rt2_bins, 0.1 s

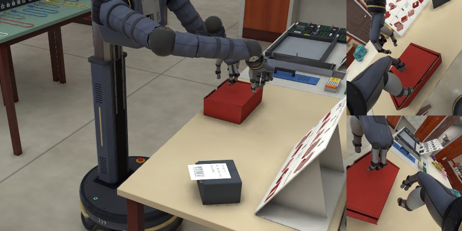R 595 -3 929, 2 9 -100, 5 99 9, 30, tips 15 25 124, 24 69 125, 7 70 125, -10 40 66, -22 39 59. L 441 45 914, -1 -1 -100, -93 36 1, 56, tips 15 -11 125, 24 -82 125, 6 -82 126, -10 -40 66, -22 -39 60. Base. Camera 1098 -1535 1624, -44 77 -46, 87 50 1

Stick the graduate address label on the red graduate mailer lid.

0 126 110 134 133 126 119 187 127 120 129 128 133 129 128 132 130 128 128 131 128 127 130 129 132 129 127 126 123 106 128 128 128 128 128 128 128 128 128 128 128 128 128 128 128 128 128 128
